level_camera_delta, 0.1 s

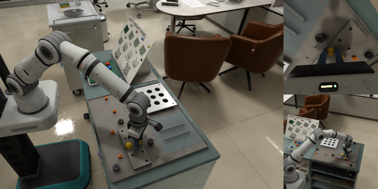R -4 748 534, 0 100 0, -39 0 -92, 25. Base. Camera 781, 1 66 75, 100 -1 0

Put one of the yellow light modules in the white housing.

R500493499500500500475 B500500500
